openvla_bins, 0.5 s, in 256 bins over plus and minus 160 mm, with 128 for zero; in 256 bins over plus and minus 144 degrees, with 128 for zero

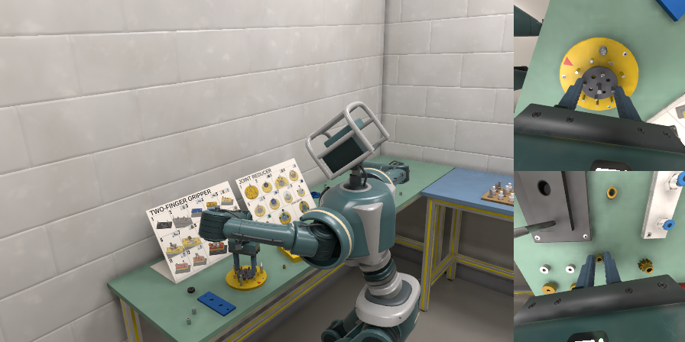R 534 167 2104, 7 95 30, -83 -11 55, 18. L -43 370 1508, 5 95 31, -92 -7 39, 57. Base. Camera 861, -6 -95 -31

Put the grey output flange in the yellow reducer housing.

128 129 128 128 128 128 41 128 134 130 128 128 128 109 128 128 128
